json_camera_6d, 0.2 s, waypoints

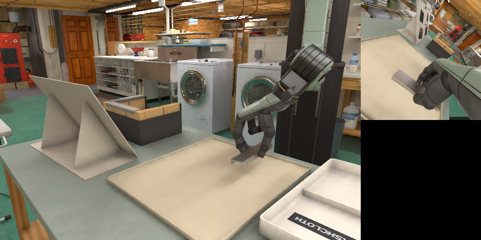R 199 81 724, 3 97 26, -75 -15 65, 27, tips 20 32 148, 30 78 150, 8 78 149, -13 52 68. Base. Camera 370, -2 -96 -28
{"arm": {"position": [0.199, 0.081, 0.724], "rotation": [-0.665, 0.212, -0.717, -0.747, -0.151, 0.648], "gripper": 0.027, "thumb": [0.020, 0.032, 0.148], "index": [0.030, 0.078, 0.150], "middle": [0.008, 0.078, 0.149], "ring": [-0.013, 0.052, 0.068]}, "base": [0.000, 0.000, 0.000]}

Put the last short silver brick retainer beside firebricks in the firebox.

{"arm": {"position": [0.126, 0.024, 0.804], "rotation": [-0.662, 0.223, -0.716, -0.749, -0.173, 0.639], "gripper": 0.013, "thumb": [0.023, 0.064, 0.138], "index": [0.028, 0.063, 0.145], "middle": [0.007, 0.061, 0.143], "ring": [-0.013, 0.052, 0.068]}, "base": [0.001, 0.000, 0.001]}
